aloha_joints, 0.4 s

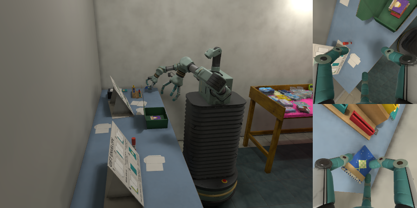R joints 108 85 -123 71 -105 49 -117, 476 -742 63, 51 -25 -82, -2 -96 28, 50, tips 0 -41 145, 17 10 130, -29 27 144. L joints 137 53 -101 125 -111 106 -84, 432 238 331, 44 0 -90, -45 -86 -23, 88, tips 0 52 147, 45 -26 147, -45 -26 146. Torso joints 256. Base. Camera 710 1680 896, -12 -91 -40, -99 13 0
[2.389, 0.928, -1.765, 2.177, -1.933, 1.851, -1.460, 0.62, 0.000, 0.052, 0.147, 0.045, -0.026, 0.147, -0.045, -0.026, 0.146, 1.887, 1.485, -2.149, 1.231, -1.832, 0.854, -2.048, 0.36, 0.000, -0.041, 0.145, 0.017, 0.010, 0.130, -0.029, 0.027, 0.144, 0.256, 0.000, 0.000, 0.000]

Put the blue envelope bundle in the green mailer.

[2.387, 0.927, -1.766, 2.175, -1.933, 1.850, -1.461, 0.62, 0.000, 0.053, 0.147, 0.045, -0.027, 0.147, -0.046, -0.026, 0.147, 2.033, 1.579, -2.026, 1.362, -2.055, 1.154, -2.112, 0.20, 0.000, -0.016, 0.133, 0.010, 0.006, 0.125, -0.012, -0.002, 0.130, 0.256, 0.000, 0.000, -0.001]
